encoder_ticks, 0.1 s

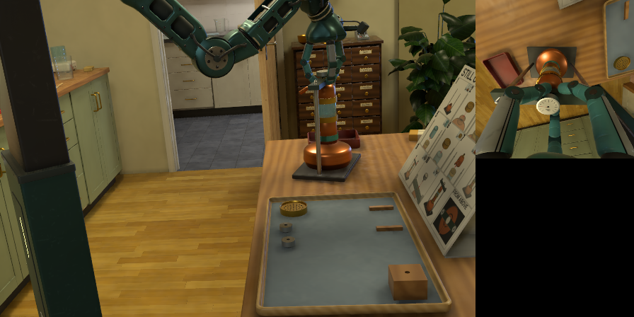R joints 16 34 95 14 -92 163, 579 -118 243, 0 0 -100, -99 -11 0, 24, tips 0 -15 151, 13 8 150, -26 15 153. Torso joints 843. Base. Camera -283 -1184 484, 46 83 -30, 86 -50 -9
2232,2436,3135,2209,1007,3901,24,0,-15,151,13,8,150,-26,15,153,843,0,0,2048

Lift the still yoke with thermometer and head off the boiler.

2231,2436,3144,2209,998,3904,9,0,0,143,-2,0,141,2,-1,138,843,0,0,2048
